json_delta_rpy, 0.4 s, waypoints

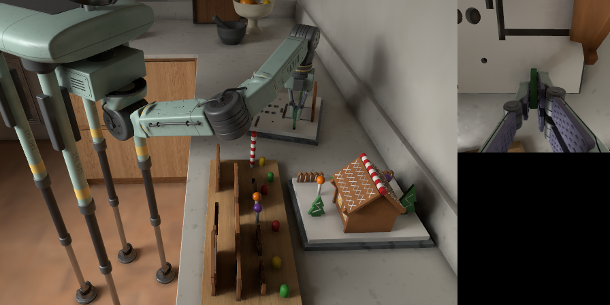R 616 350 89, 1 -1 -100, 96 29 0, 7. Base. Camera 977 -648 682, -43 69 -59, 85 53 0

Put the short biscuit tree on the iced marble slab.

{"arm": {"position": {"x": -0.3, "y": 0.5, "z": -3.3}, "rotation": {"roll": -0.1, "pitch": -0.1, "yaw": -0.1}, "grip": 0.04}, "base": {"forward": 0.1, "left": 0.2, "turn_left": 0.0}}
